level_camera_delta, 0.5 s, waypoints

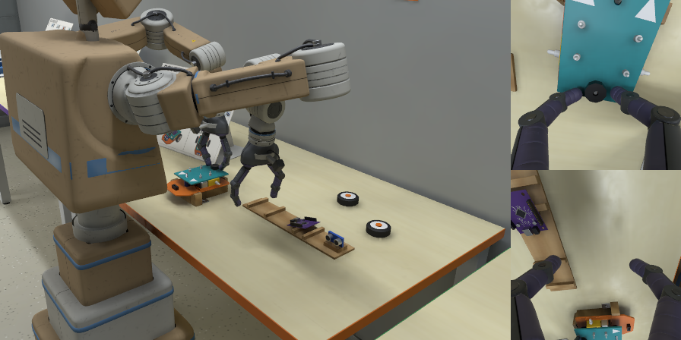R 8 508 1064, -7 99 12, -88 0 -48, 80, tips 0 -49 146, 0 48 147. L -110 532 1332, 0 100 0, -79 0 61, 32, tips 0 25 146, 0 -24 147. Base. Camera 613, 0 38 92, 100 -1 0

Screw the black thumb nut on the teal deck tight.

R500500500500500500501t500500500i500500500 L499503500500429499501t500500500i500500500 B500500500
